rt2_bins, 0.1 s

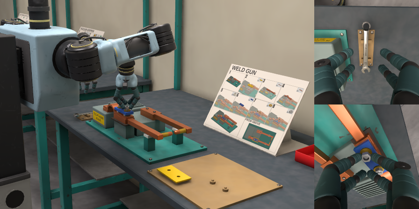R 440 93 133, 11 13 -99, -78 62 0, 14, tips 19 -15 130, 19 14 130, -19 8 127, -19 -8 127. L 449 425 130, 3 3 -100, 11 99 3, 49, tips 19 33 131, 19 -32 131, -19 -32 131, -19 33 131. Base. Camera -524 -1290 611, 60 75 -27, 78 -63 1

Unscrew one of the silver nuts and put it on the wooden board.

0 125 128 128 128 128 174 255 128 128 128 128 128 128 128 128 128 128 128 128 128 128 128 128 128 128 142 128 128 128 128 128 128 128 128 128 128 128 128 128 128 128
